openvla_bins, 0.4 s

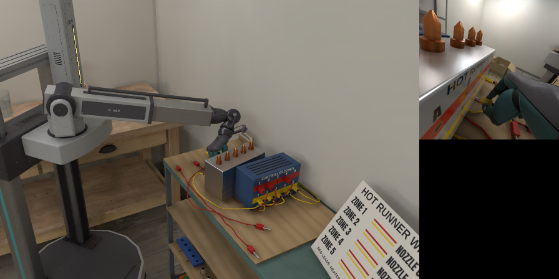R 47 116 1809, 10 99 10, -75 15 -65, 0, tips 16 41 120, 16 63 122, 7 32 70, -8 29 64, -17 31 56. Base. Camera 1884, 1 -88 -48

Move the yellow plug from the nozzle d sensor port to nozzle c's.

130 128 125 128 128 128 1 128 128 128 128 128 128 128 128 128 128 128 128 128 128 128 128 128 128
